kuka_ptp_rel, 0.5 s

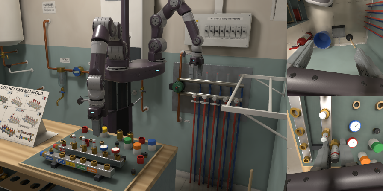R joints 56 46 24 83 -1 27 -83, 297 -547 1019, -1 0 -100, -47 88 0, 23. L joints 15 0 35 119 0 26 -15, 324 257 1153, 0 0 -100, 0 100 0, 94. Torso joints 912. Base. Camera 1166 -1248 1505, -62 73 -28, 76 65 0

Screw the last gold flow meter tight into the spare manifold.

R: PTP_REL {A1 -4.01, A2 12.30, A3 -3.42, A4 -12.42, A5 0.37, A6 3.44, A7 -17.56}
R: GRIP(0.0)
L: PTP_REL {A1 0.12, A2 -0.13, A3 0.04, A4 0.15, A5 0.06, A6 -0.09, A7 -0.17}
